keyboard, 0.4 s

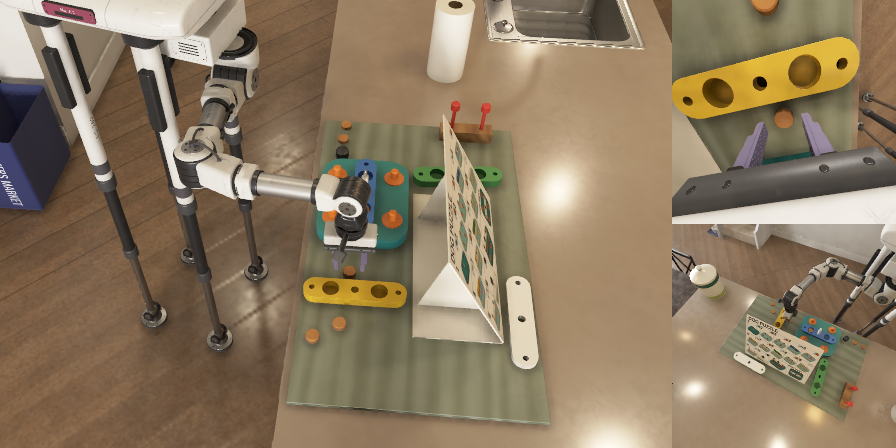R 41 1179 896, 0 100 0, -100 0 8, 48. Base. Camera 1226, 1 76 65, 100 -1 0

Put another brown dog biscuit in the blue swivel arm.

> f17
